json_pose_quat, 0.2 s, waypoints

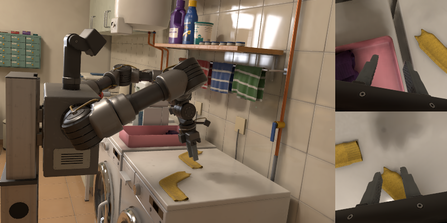R 559 -31 943, 29 0 -96, 2 -100 0, 36. L 696 416 974, 38 -13 -91, -40 -92 -3, 48. Base. Camera -50 -1242 1375, 36 92 -18, 93 -35 8
{"right": {"position": [0.559, -0.031, 0.943], "rotation": [0.000, 0.989, 0.009, 0.147], "gripper": 0.036}, "left": {"position": [0.696, 0.416, 0.974], "rotation": [0.026, 0.957, -0.204, 0.205], "gripper": 0.048}, "base": [0.000, 0.000, 0.000]}

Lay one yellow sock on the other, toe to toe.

{"right": {"position": [0.577, -0.004, 0.931], "rotation": [-0.001, 0.988, 0.009, 0.155]}, "left": {"position": [0.702, 0.388, 0.967], "rotation": [0.041, 0.945, -0.252, 0.207]}}
